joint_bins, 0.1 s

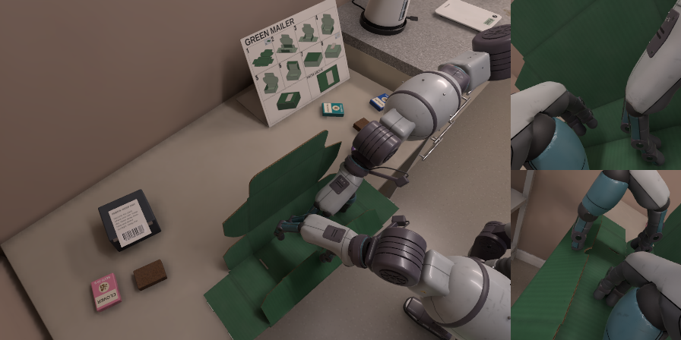R joints 68 -10 -92 70 54 -48 8, 498 449 824, 0 -2 -100, 23 97 -2, 93, tips 21 1 153, 31 114 155, 6 116 154. L joints -7 21 32 115 32 -56 -4, 489 573 872, 27 7 -96, -93 -24 -28, 97, tips 21 1 153, 30 -117 155, 6 -117 154. Torso joints 554. Base. Camera 353 897 1628, 40 -43 -81, -72 -69 0

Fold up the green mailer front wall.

128 128 128 129 128 128 129 192 128 128 128 128 128 128 128 128 128 130 136 126 125 135 118 127 169 128 128 128 128 128 128 128 128 128 128 128 128 128
